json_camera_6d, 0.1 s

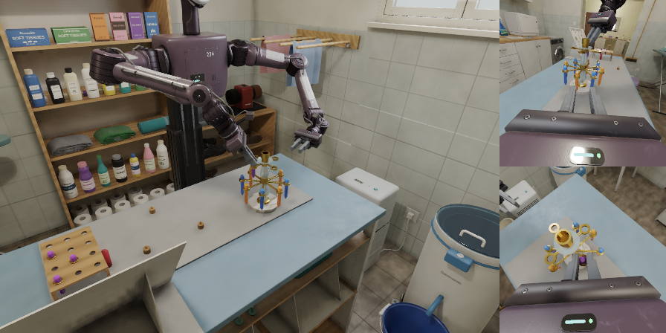R 12 -18 1028, 57 71 41, 0 50 -87, 14. L 196 -73 1243, -60 52 -61, -80 -30 52, 25. Base. Camera 1521, 1 -87 -49
{"right": {"position": [0.012, -0.018, 1.028], "rotation": [0.821, -0.495, -0.284, 0.001, 0.499, -0.866], "gripper": 0.014}, "left": {"position": [0.196, -0.073, 1.243], "rotation": [-0.089, -0.795, -0.600, -0.797, -0.304, 0.521], "gripper": 0.025}, "base": [0.000, 0.000, 0.000]}

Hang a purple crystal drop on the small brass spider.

{"right": {"position": [0.011, -0.018, 1.028], "rotation": [0.822, -0.493, -0.284, 0.000, 0.499, -0.867], "gripper": 0.025}, "left": {"position": [0.196, -0.073, 1.243], "rotation": [-0.090, -0.795, -0.601, -0.798, -0.304, 0.521], "gripper": 0.025}, "base": [0.000, 0.000, 0.000]}
